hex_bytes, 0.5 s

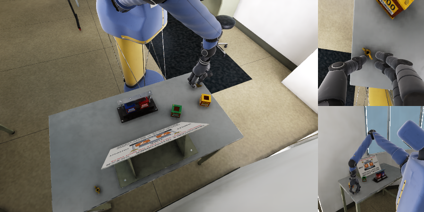R 277 759 679, 0 100 0, -87 0 -49, 21, tips 0 -22 177, 15 22 178, -15 22 178. Base. Camera 783, 2 84 54, 100 -3 0

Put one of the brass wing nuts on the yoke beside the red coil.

800800800800800800FB280088080080079D80180079C801800800800
